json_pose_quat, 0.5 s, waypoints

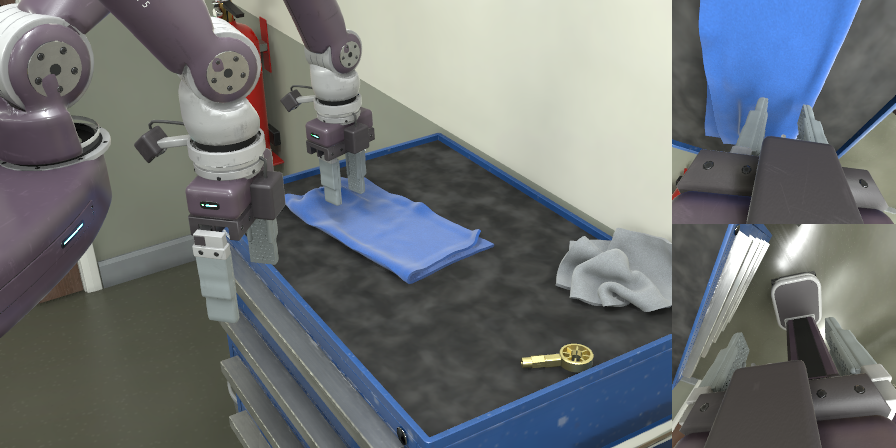R 344 64 225, 0 0 -100, 0 -100 0, 94. L 286 559 63, 1 1 -100, -49 -87 -1, 38. Camera 685 -619 708, -29 82 -49, 95 30 -6
{"right": {"position": [0.344, 0.064, 0.225], "rotation": [0.001, 1.000, 0.000, -0.001], "gripper": 0.094}, "left": {"position": [0.286, 0.559, 0.063], "rotation": [0.006, -0.967, 0.256, -0.005], "gripper": 0.038}}

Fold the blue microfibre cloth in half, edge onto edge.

{"right": {"rotation": [0.002, 1.000, 0.000, -0.001]}, "left": {"position": [0.248, 0.672, 0.047], "rotation": [-0.003, -0.987, 0.160, 0.000], "gripper": 0.036}}
